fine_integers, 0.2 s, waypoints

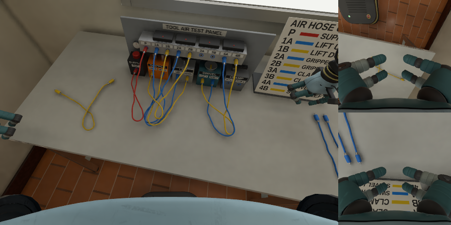R 469 -492 102, 0 1 -100, 11 99 1, 28, tips 19 -22 109, 19 22 109, -19 23 109, -19 -22 109. L 304 451 192, 0 0 -100, 0 100 0, 28, tips 19 22 109, 19 -22 109, -19 -22 109, -19 22 109. Base. Head 0 60. Camera 119 0 615, 51 0 -86, 0 -100 0
46859,-49189,10156,-1673,-31360,-156,2769,1860,-2200,10869,1857,2189,10882,-1857,2252,10931,-1857,-2237,10884,30364,45140,19166,43,31389,-20,2830,1855,2229,10906,1857,-2221,10899,-1857,-2187,10881,-1857,2205,10924,0,0,0,-19,10396

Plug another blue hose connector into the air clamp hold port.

44126,-56610,7094,-1532,-31275,-14,2824,1860,-2205,10863,1857,2203,10881,-1857,2284,10882,-1857,-2322,10928,30375,45150,19159,43,31390,0,2871,1856,2241,10897,1857,-2169,10908,-1857,-2184,10898,-1857,2201,10885,-11,-4,-3,-21,10394
